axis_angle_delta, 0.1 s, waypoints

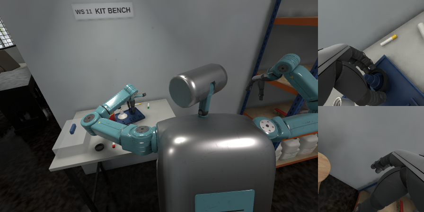R 415 -386 223, 0 0 -100, 100 0 0, 96, tips 15 -12 123, 21 106 124, 4 106 125. L 613 354 47, 0 0 -100, -90 -43 0, 49, tips 15 -13 124, 24 -77 125, 6 -77 125. Base. Camera -272 187 616, 85 -3 -53, -6 -100 -4

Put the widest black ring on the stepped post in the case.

right position: 0.0 0.0 0.0
left position: 0.0 0.0 -0.3; rotation: -0.12 0.06 -0.99 0.8; gripper: 3.4; thumb: 0.1 -0.8 -0.1; index: -0.1 0.4 -0.1; middle: 0.0 0.4 -0.1
base: -0.1 0.0 0.0
